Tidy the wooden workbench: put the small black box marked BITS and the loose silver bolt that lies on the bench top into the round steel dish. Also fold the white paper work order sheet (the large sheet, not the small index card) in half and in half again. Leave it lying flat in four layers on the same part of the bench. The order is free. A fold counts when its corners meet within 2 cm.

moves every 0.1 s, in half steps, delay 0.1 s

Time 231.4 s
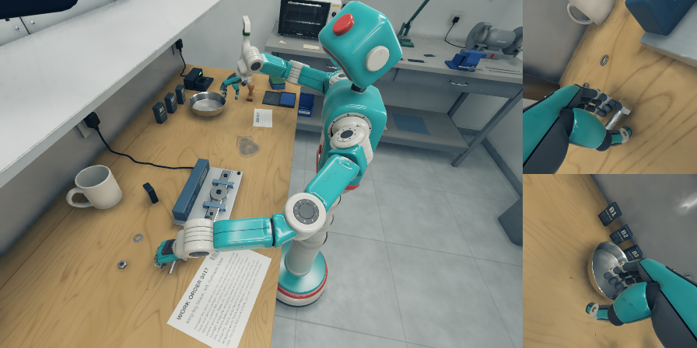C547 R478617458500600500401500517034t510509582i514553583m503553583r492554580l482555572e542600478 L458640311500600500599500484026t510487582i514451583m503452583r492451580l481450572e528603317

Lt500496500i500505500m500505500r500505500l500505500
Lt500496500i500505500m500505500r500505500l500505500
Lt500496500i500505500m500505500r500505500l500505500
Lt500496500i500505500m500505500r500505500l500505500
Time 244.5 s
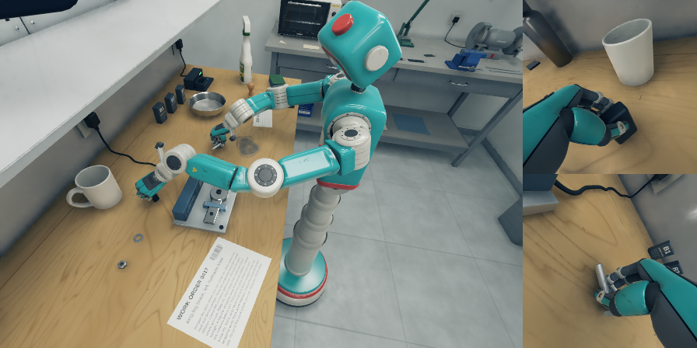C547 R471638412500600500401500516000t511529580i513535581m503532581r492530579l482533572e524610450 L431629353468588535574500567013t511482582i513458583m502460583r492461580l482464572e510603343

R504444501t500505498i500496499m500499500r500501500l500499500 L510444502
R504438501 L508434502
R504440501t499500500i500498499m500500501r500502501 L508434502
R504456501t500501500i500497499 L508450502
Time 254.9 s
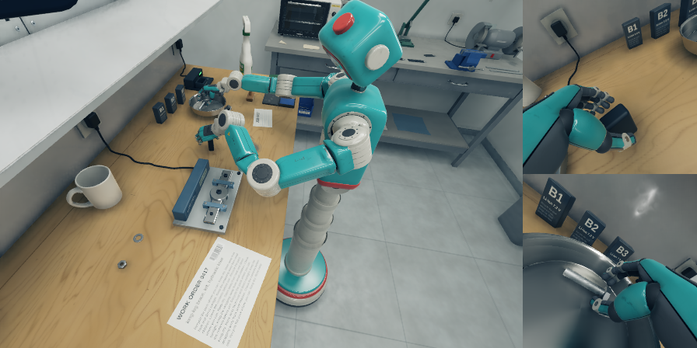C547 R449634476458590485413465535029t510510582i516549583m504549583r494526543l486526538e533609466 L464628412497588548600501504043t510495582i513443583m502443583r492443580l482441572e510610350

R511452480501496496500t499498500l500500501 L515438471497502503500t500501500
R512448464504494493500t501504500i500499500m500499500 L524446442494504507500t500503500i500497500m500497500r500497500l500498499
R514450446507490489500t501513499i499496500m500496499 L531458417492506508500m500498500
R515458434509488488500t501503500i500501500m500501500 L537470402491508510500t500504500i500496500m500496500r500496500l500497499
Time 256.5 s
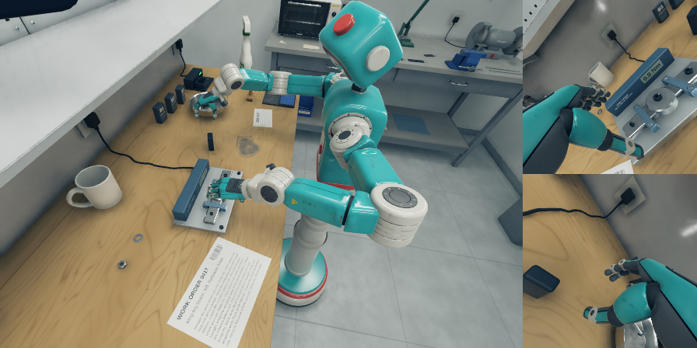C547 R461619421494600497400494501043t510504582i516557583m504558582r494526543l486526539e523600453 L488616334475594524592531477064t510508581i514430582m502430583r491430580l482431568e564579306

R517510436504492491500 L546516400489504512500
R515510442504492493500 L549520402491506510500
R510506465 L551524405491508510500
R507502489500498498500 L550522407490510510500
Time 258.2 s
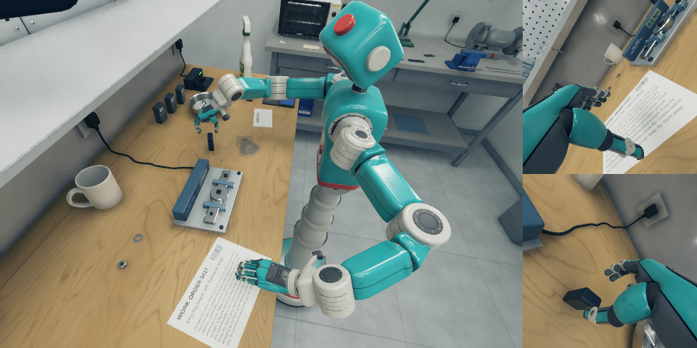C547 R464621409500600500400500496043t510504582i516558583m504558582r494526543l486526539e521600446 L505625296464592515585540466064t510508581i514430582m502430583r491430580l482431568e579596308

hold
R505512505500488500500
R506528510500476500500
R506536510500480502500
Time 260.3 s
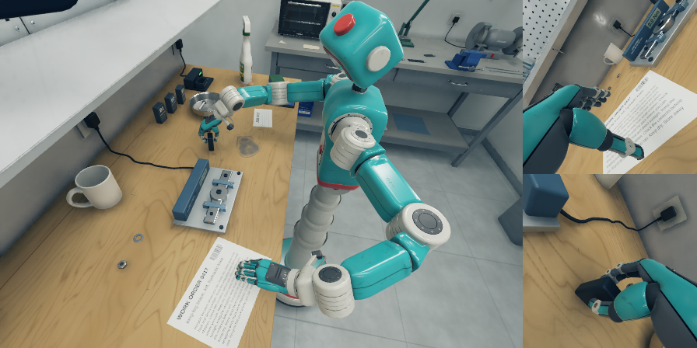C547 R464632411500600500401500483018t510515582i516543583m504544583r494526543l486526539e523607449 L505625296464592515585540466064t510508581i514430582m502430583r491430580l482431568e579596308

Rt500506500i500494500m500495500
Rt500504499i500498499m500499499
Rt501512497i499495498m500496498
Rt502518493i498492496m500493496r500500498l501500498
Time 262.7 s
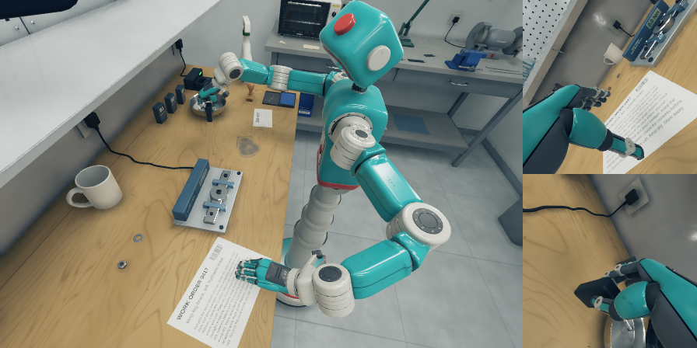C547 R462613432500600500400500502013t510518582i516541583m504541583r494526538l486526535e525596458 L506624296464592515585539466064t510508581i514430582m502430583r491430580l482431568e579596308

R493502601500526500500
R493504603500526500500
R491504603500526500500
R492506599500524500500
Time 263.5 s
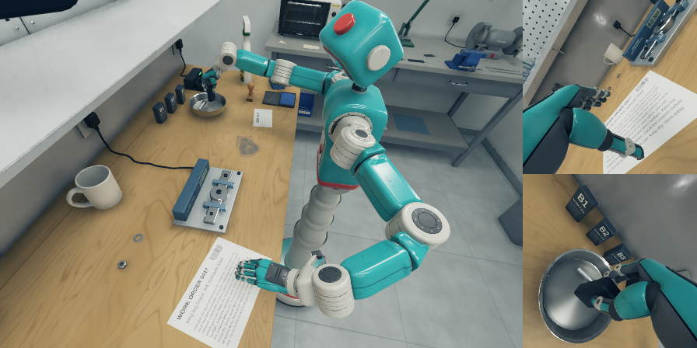C547 R458620469500600500406500534013t510518582i516541583m504541583r494526538l486526535e527596463 L505624296464592515585540466064t510508581i514430582m502430583r491430580l482431568e579596308

R503542503
R504526501t501515496i499492498m500493497
R504512499t500505499i500497499m500497499
Rt500499500i500501500m500501500
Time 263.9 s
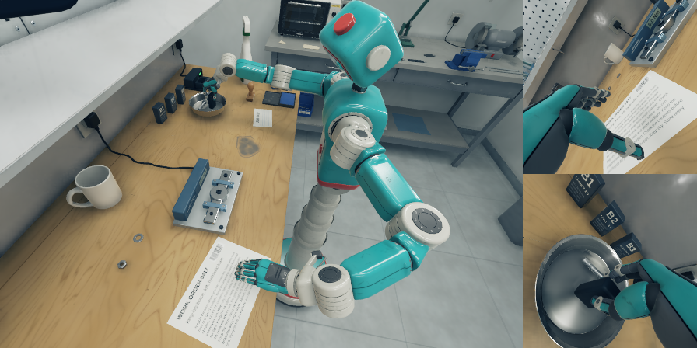C547 R457628470500600501406500534013t510517582i516541583m504541583r494526538l486526535e528600463 L505624296464592515585540466064t510508581i514430582m502430583r491430580l482431568e579596308

Rt500497500i500504500m500503500
Rt500496500i500506500m500505500
Rt500488499i500514499m500514499r500500502l500500501
Rt500491500i500511500m500512500l500500503
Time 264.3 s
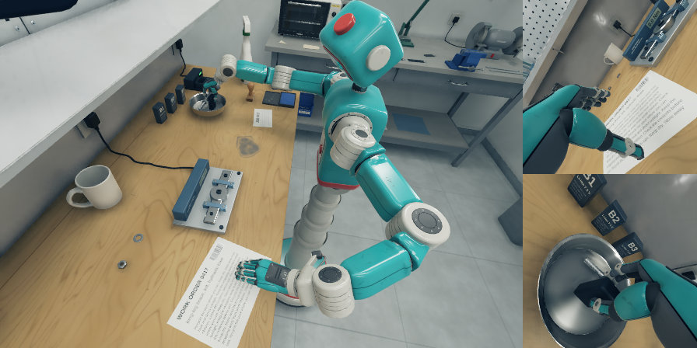C547 R457628470500600501406500534021t510514582i516545583m504545583r494526538l486526535e528600463 L505624296464592515585540466064t510508581i514430582m502430583r491430580l482431568e579596308

Rt500494500m500508500r500500504
Rt500499500r500501503
Rr500500502
R506496501t500501500r500500502l500500502
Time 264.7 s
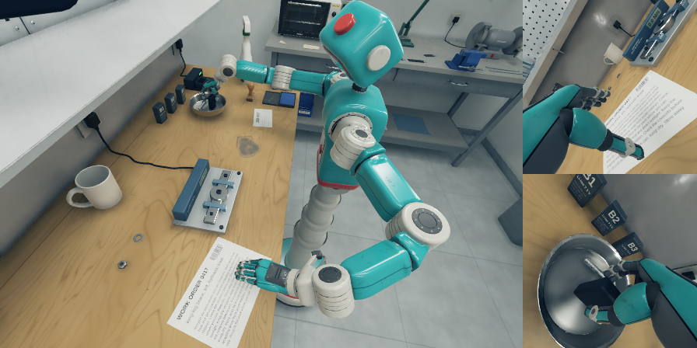C547 R457628470500600501406500534039t510506582i516555583m504555583r494526542l486526538e528600463 L505624296464592515585540466064t510508581i514430582m502430583r491430580l482431568e579596308

R506484501
R504466501
R505444497
R508430492498498502500t500498500i500502500m500502500
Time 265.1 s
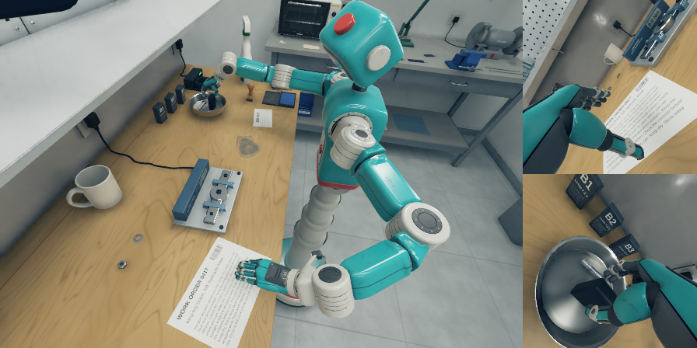C547 R457623469500600501406500534038t510507582i516555583m504555583r494526543l486526539e527597463 L505624296464592515585540466064t510508581i514430582m502430583r491430580l482431568e579596308

R516446475500486502500e504476511
R524472458500474502500t500495500i500505500m500505500
R529488445500466502500
R530494441500464502500t500495500i500505500m500505500
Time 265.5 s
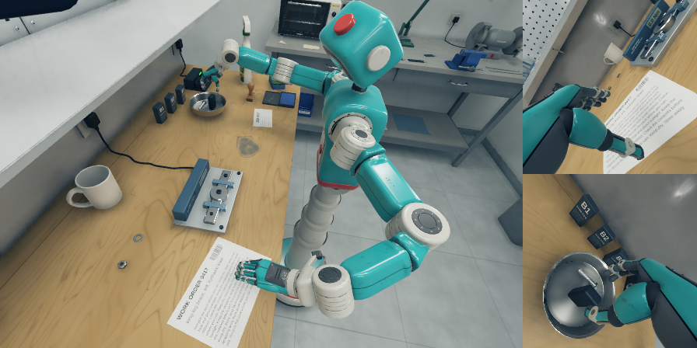C547 R460614463499600500402499522044t510504582i516558583m504558583r494526544l486526539e530595467 L505624296464592515585540466064t510508581i514430582m502430583r491430580l482431568e579596308

R530498439500462502500
R530498439500462502500t500495500i500505500m500505500
R530498439499464504500
R530498439497464503500t500495500i500505500m500505500
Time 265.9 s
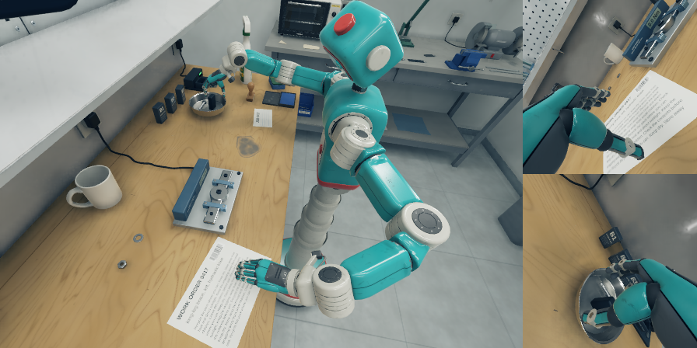C547 R465613451498600500400498498053t510500582i516563583m504562583r494526544l486526539e532597469 L505624296464592515585540466064t510508581i514430582m502430583r491430580l482431568e579596308

R530496439498464502500
R530496439500464502500t500496499i500504499m500505500
R530498439499464504500
R529498443499466504500
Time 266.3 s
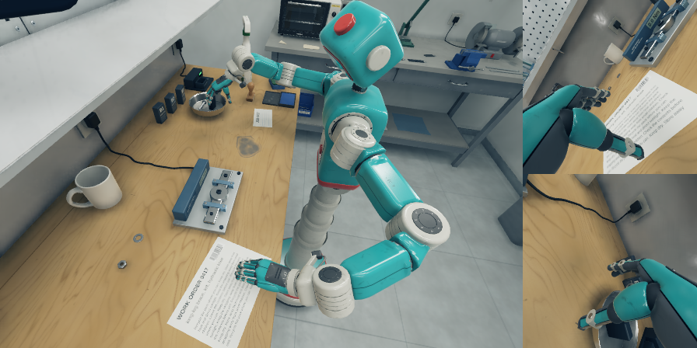C547 R472613437495600499405495469063t510494582i516569582m504568583r494526544l486526539e532600469 L505624296464592515585540466064t510508581i514430582m502430583r491430580l482431568e579596308

R520498466500478502500
R509498490
hold
hold
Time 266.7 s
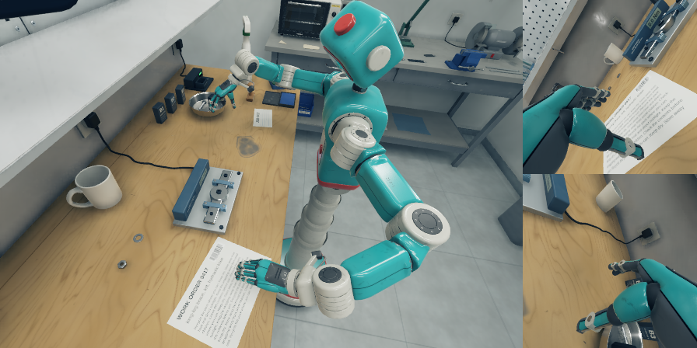C547 R475613430494600498410494457063t510493581i516570582m504570583r494526544l486526539e532601468 L505624296464592515585540466064t510508581i514430582m502430583r491430580l482431568e579596308

hold
Lt503498501i500499499
Lt520486501i501493497m500494499r500498499
Lt536465493i502483491m500485496r499492497l498497498
Lt536447480i503479486m501478492r498482491l496495497
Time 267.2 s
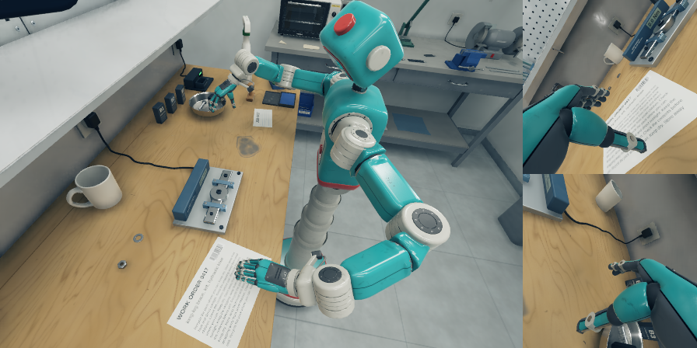C547 R475613430494600498410494457063t509493581i516570582m504570583r494526544l486526539e532601468 L505624296464592515585540466063t529496582i514423579m502424582r491427580l482431567e579596308

Lt515440469i503482485m501479490r498481489l494491493
Lt493452472i503488488m501484489r498483487l494490491
Lt485471482i501494494m500491493l496493493
Lt489489493m500495495
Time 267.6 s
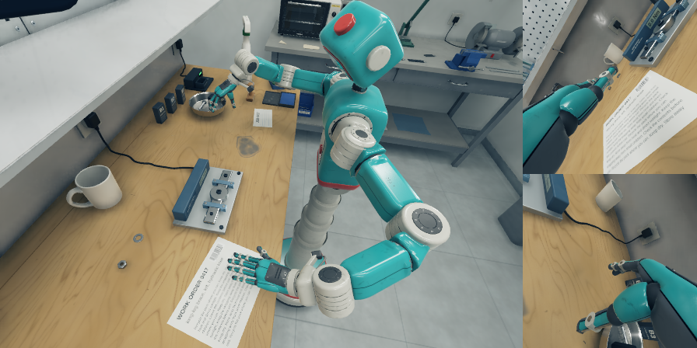C547 R475613430494600498410494457063t509493581i516570582m504570583r494526544l486526539e532601468 L505624296464592515585540466021t543435550i517407566m503402570r489406566l475421559e579596308

Lt494496499m500497497l499499498
Rt504501501i500502499 Ll499499498
Rt523515501i500506497m500506499r500500504l501500501 Li500500499
Rt538535493i501516491m499512497r499505522l500499509
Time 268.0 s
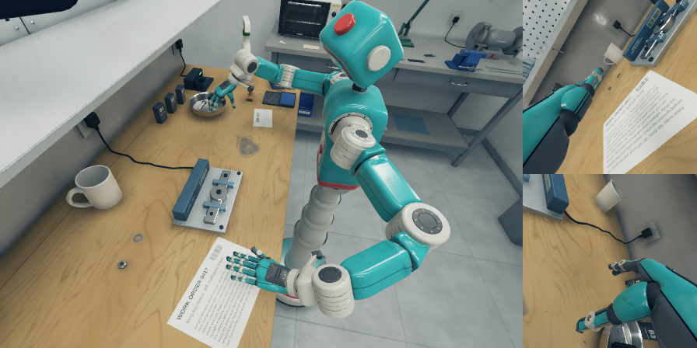C547 R475613430494600498410494457063t515495582i516571581m504571583r494526544l486526540e532601468 L505624296464592515585540466020t537432549i517405564m503399567r489405565l474420557e579596308

Rt536554480i501521486m499522492r496532535l495514526
Rt512560469i501519485m499525487r495562523l487542525 Li500500499
Rt493546473r496563502l487555507 Li501500500
Rm499508493l490543492
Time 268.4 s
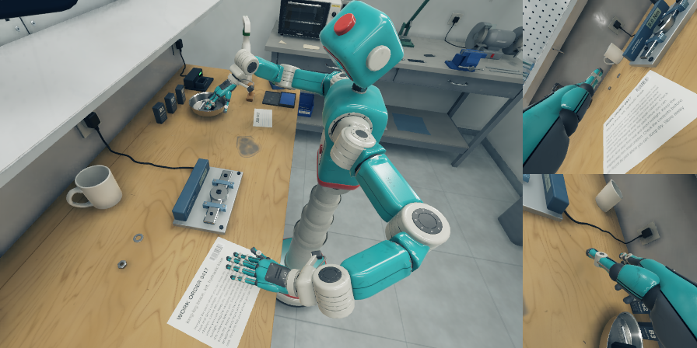C547 R475613430494600498410494457029t548557556i517593567m503598571r489579577l476560569e532601468 L505624296464592515585540466019t537431549i517407567m503399567r489405565l474419556e579596308

Rt492509494i500500499l496519489 Li500500499
Rt496500501i501497503m500484511r500497502l500504497
Rt495494508i502488510m500447510r502464512l502486509
Rt489489511i502483511m501429486r504436496l509457507
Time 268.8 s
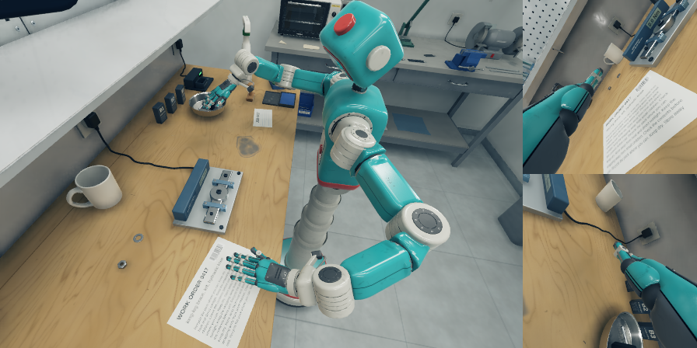C547 R475613430494600498410494457011t538564553i518588571m503582581r489584574l473577560e532601468 L505624296464592515585540466018t537431549i517409568m503399567r489405565l474419556e579596308

Rt485488509i501487508m501445462r505440469l512446485 Li500497497
Rt487491505i500491504r502465462l509460470
Ri500497501m500497480l505485471
Rt496498501i500497501m500500494l503499487 Li500500499
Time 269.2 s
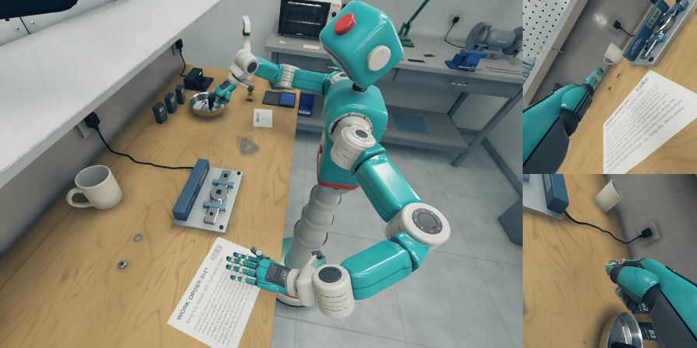C547 R475613430494600498410494457000t523553562i518571581m504527544r493524543l485524541e532601468 L505624296464592515585540466019t537431549i517406566m503399567r489405565l474419556e579596308

Rt499499500i501501499r500500496 Li500500499
Rr500501497l501500498 Li501499498 E508499
Rl500501498 E531497
Ri500503498 E564493
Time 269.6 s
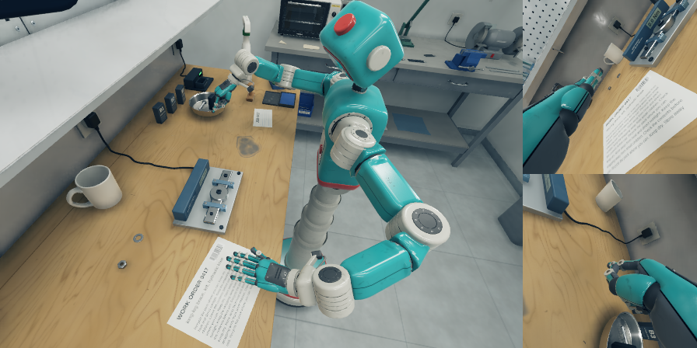C547 R475613430494600498410494457000t522552562i519570582m504526542r493524539l486524537e532601468 L505624296464592515585540466020t537431549i518406564m503399567r489405565l474419556e579596308

Ri500503498 E596489
Ri500503498 E616487
Ri500503498 E619487
E605489
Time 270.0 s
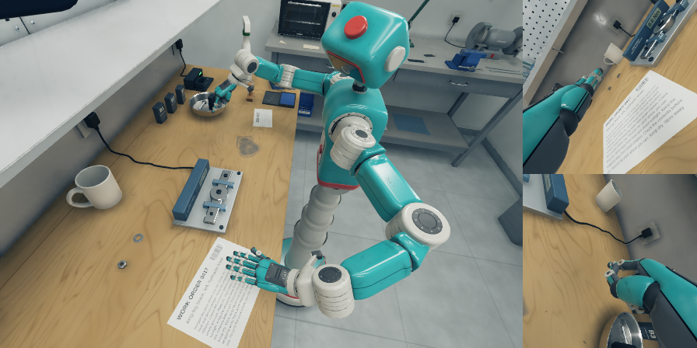C547 R475613430494600498410494457000t522552562i519570582m504526542r493525539l486525536e532601468 L505624296464592515585540466020t537431549i518406564m503399567r489405565l474419556e579596308

E574492
hold
hold
hold
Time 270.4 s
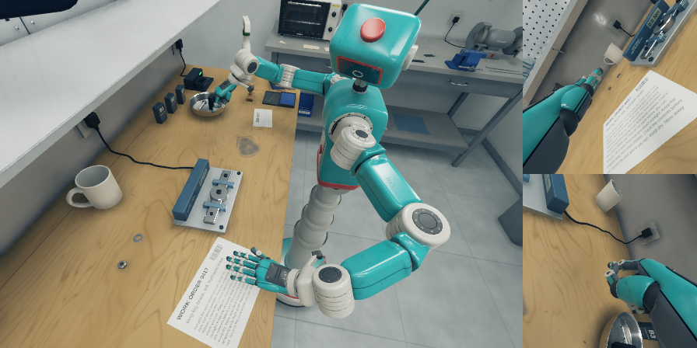C547 R475613430494600498410494457000t522552562i518570582m504526542r493525539l486525536e532601468 L505624296464592515585540466020t537431549i518406564m503399567r489405565l474419556e579596308

hold
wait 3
L503498501498500501500
L502494499496502501500
L499486498493504500500
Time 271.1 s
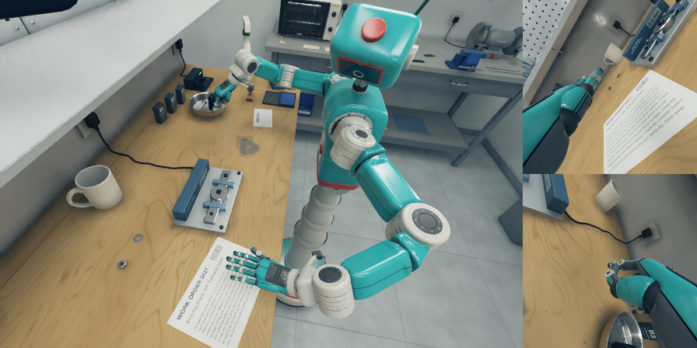C547 R475613430494600498410494457000t522552562i518570582m504526542r493525539l486525536e532601468 L505624295463592514585539465020t537431549i518406564m503399567r489405565l474419556e579596308

L495480496490504500500
Re498502497 L490472492484506498500e481476494
L486464493480510499500e476470492
L479460495476514500500e471470493
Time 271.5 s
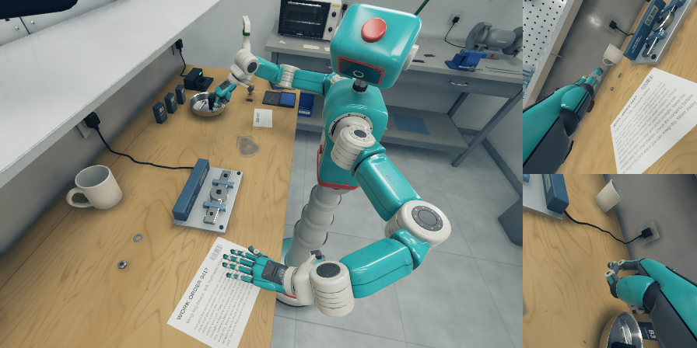C547 R475613430495600498410494457000t522552562i518570582m504526542r493525539l486525536e532601468 L503619294465593506584534457020t537431549i518406564m503399567r489405565l474419556e576591307

L473456499476516500500e464468493
L467454505476518500500e457470493
L460454513476520500500e451472495
L455460519477524501500e444476497
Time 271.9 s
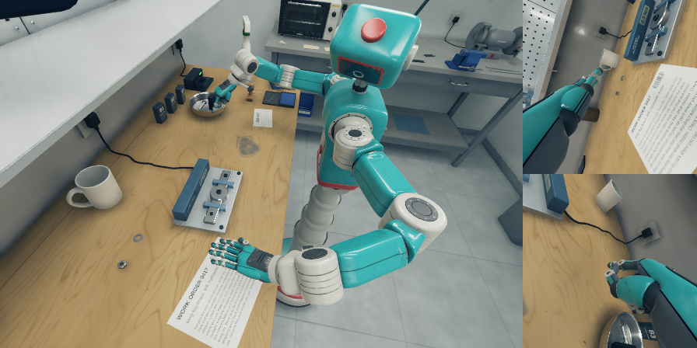C547 R475613430494600498410494457000t522552562i518570582m504526542r493525539l486525536e532601468 L496610294465594494577525441020t537431549i518406564m503399567r489405565l474419556e568585305

L453466527479526502500e444482499
L452474533484526501500e441490502
L453484537491526501500e439502503
L455498538497524502500e443510505
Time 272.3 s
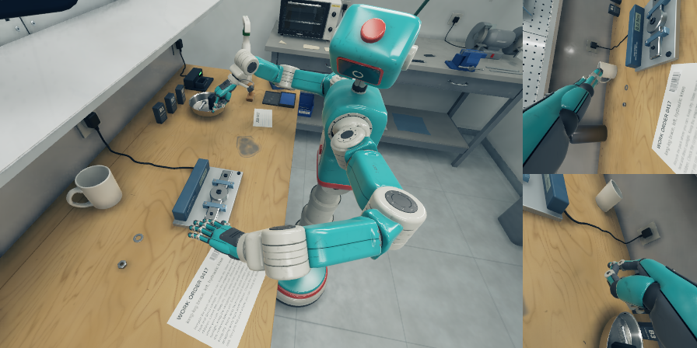C547 R475613430494600498410494457000t522552562i518570582m504526542r493525539l486525536e532601468 L485604300464593490564517425020t537431549i518406564m503399567r489405565l474419556e556583305

L463508535501522502500e446522506
L471520529507518500500e452534508
L483530521512514499500e460542505
L495540511516510499500e470546506
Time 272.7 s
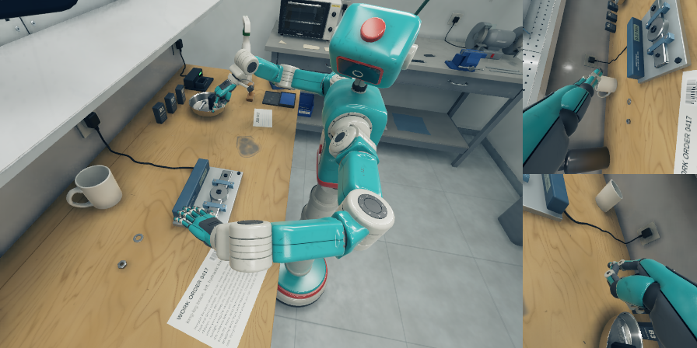C547 R475613430494600498410494457000t522552562i518570582m504526542r493525539l486525536e532601468 L477609305463593499553521418020t537431549i518406564m503399567r489405565l474419556e547588306

Re498494497 L506546501518504498500e483532504
L517552489519498496500
L530558477521492495500
L542560469521488495500
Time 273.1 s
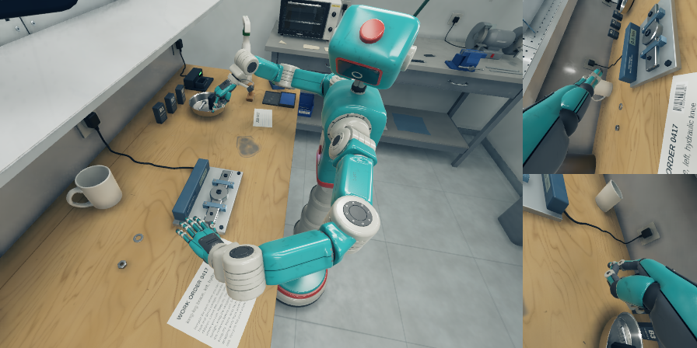C547 R475613430494600498410494457000t522552562i518570582m504526542r493525539l486525536e532600469 L478618304465593511553530421020t537431549i518406564m503399567r489405565l474419556e546591307

L551558465518486495500e499504498
L558554461517484493500e495526503
L565548461515480494500
Re497502495 L568542466512478497500e547630512
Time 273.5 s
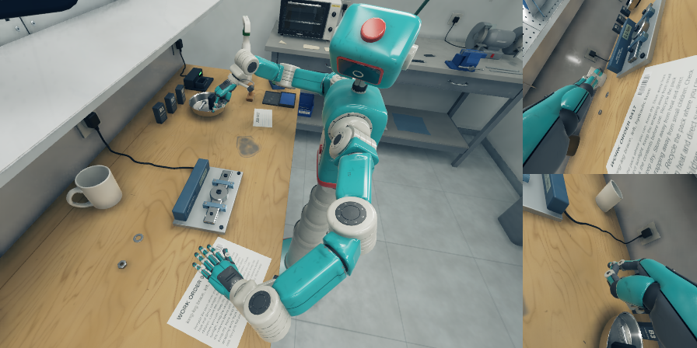C547 R475612430494600498410494457000t522552562i518570582m504526542r493525539l486525536e532599469 L488630295469592522562537431020t537431549i518406564m503399567r489405565l474419556e546593307

L583548463509472496500e571630508
L608540431505458494500
L629524398501446494500
L630520397500448493500
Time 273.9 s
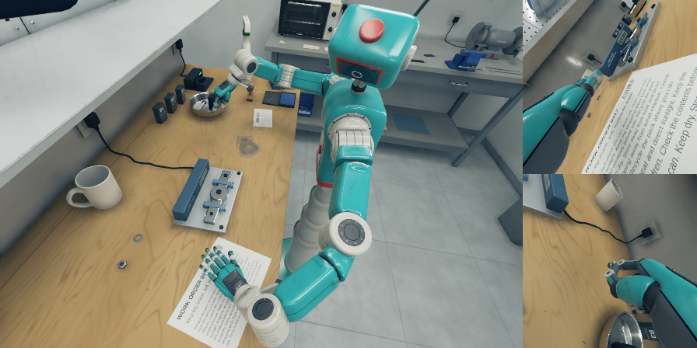C547 R474613430495600498410494457000t522552562i518570582m504526542r493525539l486525536e532601468 L493638295469591528565541436020t537431549i518406564m503399567r489405565l474419556e551608308

L605514424498462494500
L545504474498484497500
L503498501
L498496504500500500500
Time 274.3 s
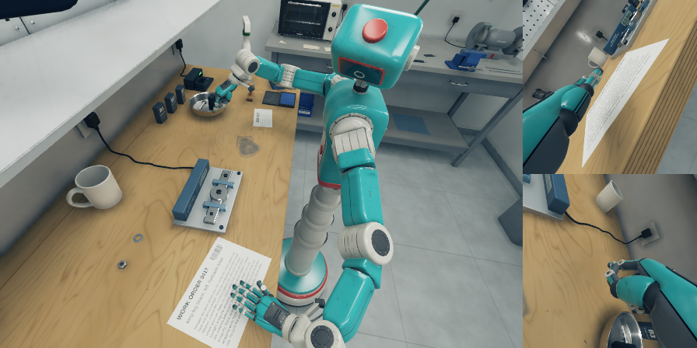C547 R475612430494600498410494457000t522552562i518570582m504526542r493525539l486525536e532601468 L507640285468592522576539448020t537431549i518406564m503399567r489405565l474419556e560611308

hold
R504498499500500500500
R506498501
hold
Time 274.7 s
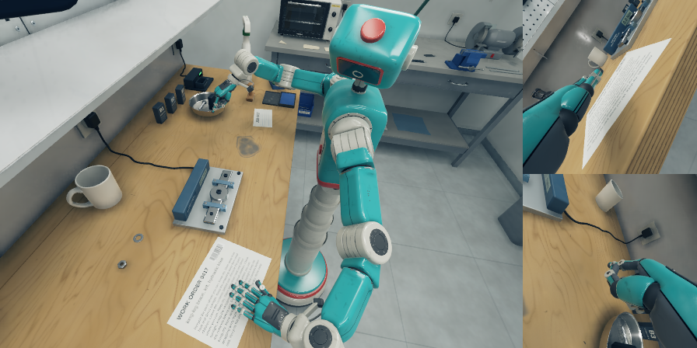C547 R475613430495600498410494457000t522552562i518570582m504526542r493525539l486525536e532600468 L507640285468592522576539448020t537431549i518406564m503399567r489405565l474419556e560611308

hold
hold
hold
L504474509500490500500
L507456514500480500500
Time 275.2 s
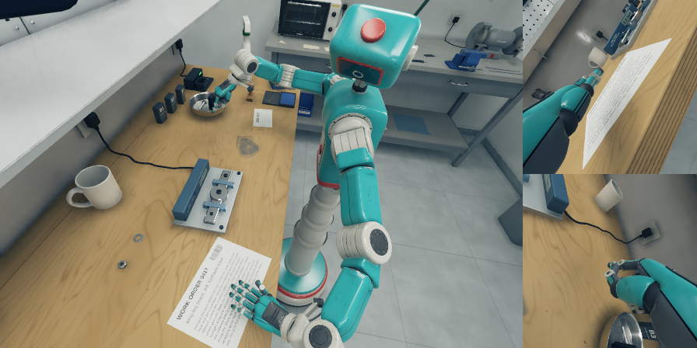C547 R475613430495600498410494457000t522552562i518570582m504526542r493525539l486525536e532601468 L507638285468592521578539450020t537431549i518406564m503399567r489405565l474419556e562611308

L511476517498474501500
L510516515498476501500
L506552513501482502500
L501570509501488502500
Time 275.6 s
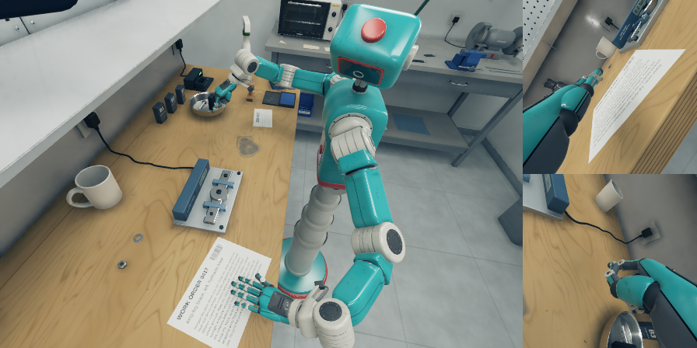C547 R475613430495600498410494457000t522552562i518570582m504526542r493525539l486525536e532601468 L508640288464592515585539463020t537431549i518406564m503399567r489405565l474419556e570617312

L496560508
L495542506
L498526504
L502518503e493498497
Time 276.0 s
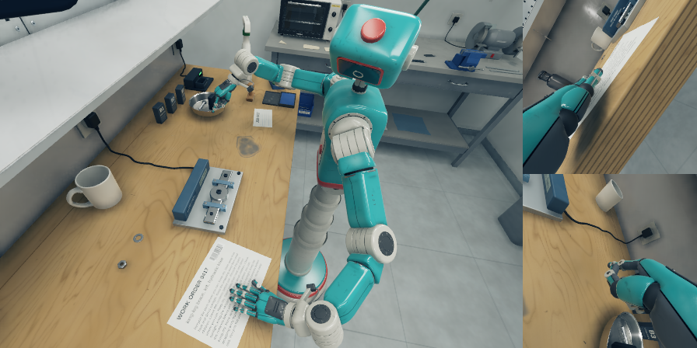C547 R475613430495600498410494457000t522552562i518570582m504526542r493525539l486525536e532600468 L507650289463592515585539466020t537431549i518406564m503399567r489405565l474419556e569621314

Le498496497
L504502502
L501500502i500501501
Li500501502m500502502
hold
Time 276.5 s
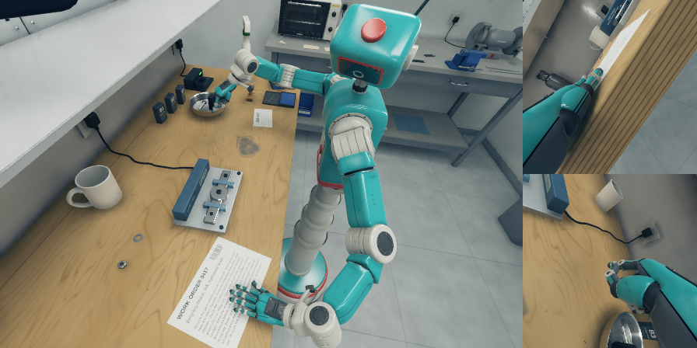C547 R475613430495600498410494457000t522552562i518570582m504526542r493525539l486525536e532600468 L507651289463592515585540466021t537431549i518405563m503397566r489404563l474419556e569621313

R510504479499496498500 L510500500m500502503r500501502
R523514441495490496500 L524500500
R535522413493484493500 L538500503499502498500i500501501m500503503
R538526404492482491500 L552500508499504498500m500502502r500502502
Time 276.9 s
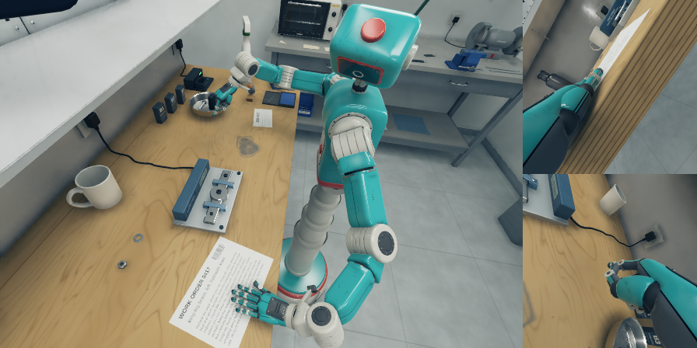C547 R477615422497600496412495453000t522552562i518570582m504526542r493525539l486525536e530603465 L510651289463592514585540465021t537431549i518404563m503397566r488403563l474419556e572621314

R538526404490482492500 L558500518500506500500i500502502
R538526404491482494500 L558500528502506499500i500503503m500503504r500502502
R538524404491484494500 L550500538501506497500m500504504
R537524405492484491500 L544500547499506498500r500502502
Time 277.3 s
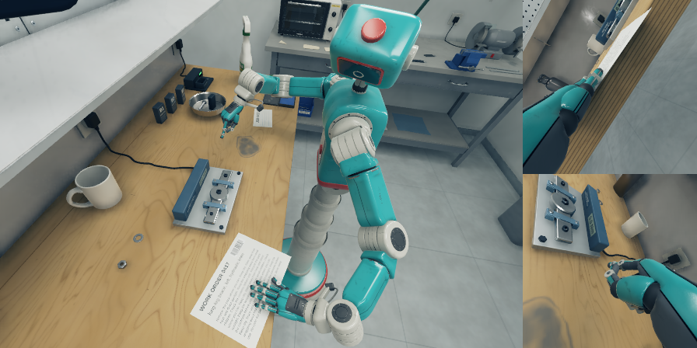C547 R485620401503599490419497442000t522552562i518570582m504526542r493525539l486525536e525607455 L520651293464592516584540463021t537431549i517405563m502398566r488404563l474419556e581622319

R537524405492482491500 L539500553500508500500m501504504
R537526405492482491500 L534502557500508500500
R536526403491482494500 L525502555499508498500i501502503m501504504r501502502
R537526405491482494500 L519500553i501503503
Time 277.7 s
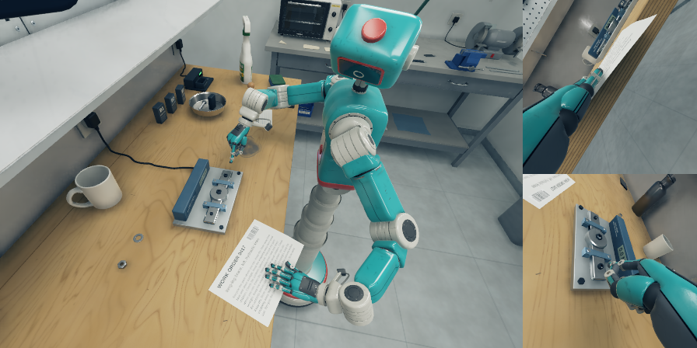C547 R493626380511598485426498432000t522552562i518570582m504526542r493525539l486525536e523611442 L527651303464592518582540459020t537431549i517405563m502398566r488404564l474419556e590624326

R537524405491484494500e494498434 L515500548501506497500i501503503m502504504e525496519
R538524404492484491500e492480438 L512502543r501503503
R537524405492482491500e494472434 L510502532499504498500r501502502
R537524405490482492500e499472428 Lm502503504
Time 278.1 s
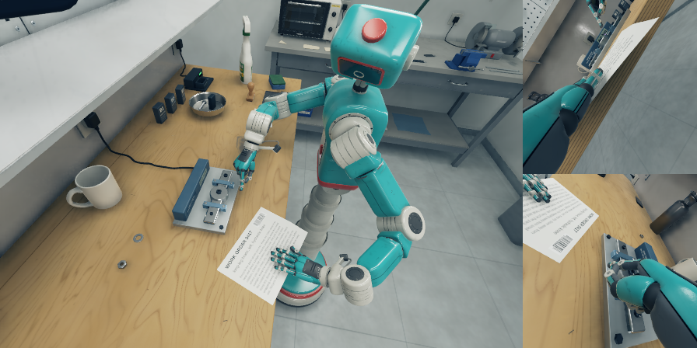C547 R501631360519596481435498424000t522552562i518570582m504526542r493525539l486525536e522608428 L530651312465592519581540456020t537431549i517405564m502399567r488405564l474419556e595624330

R527518426492486496500e504478439 L503502508i501503503
R514508464e504488466 Lr501501502
R505502494 Lm502504505
Li501503504m501504505r501502503
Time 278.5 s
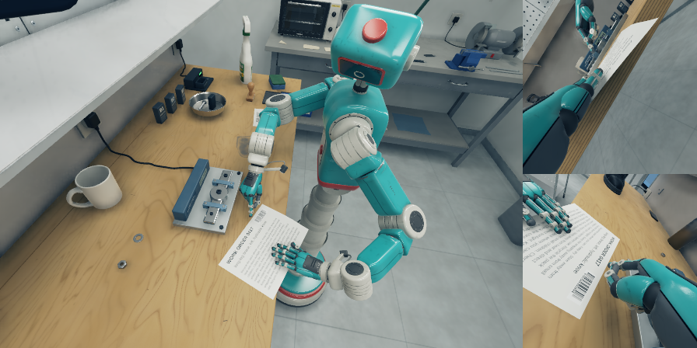C547 R505635347523595479442497419000t522552562i518570582m504526542r493525539l486525536e522605421 L530651313465592519580540456020t537431549i518405563m503398567r488404564l474419556e595624330

hold
R506502501500502500500 Lm501506506
R512520497500506500500 Li501502503m501504504r501503503
R520538494500510500500 Lm501506506
